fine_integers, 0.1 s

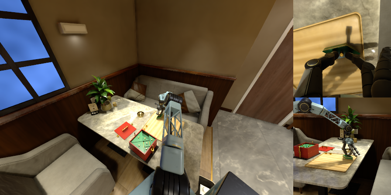R 713 -601 66, 0 0 -100, 12 -99 0, 18, tips 0 -22 176, 30 120 161, 0 19 177, -30 121 160. Base. Camera 11 150 1002, 67 -50 -55, -60 -80 0
71258,-60125,6552,31357,1810,1,1787,0,-2226,17553,3034,12004,16111,0,1891,17730,-3034,12144,15995,0,0,0

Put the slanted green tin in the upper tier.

71267,-60144,6523,31350,1809,1,1803,0,-2126,17653,3034,12441,15763,0,1891,17830,-3034,12528,15611,0,-5,0
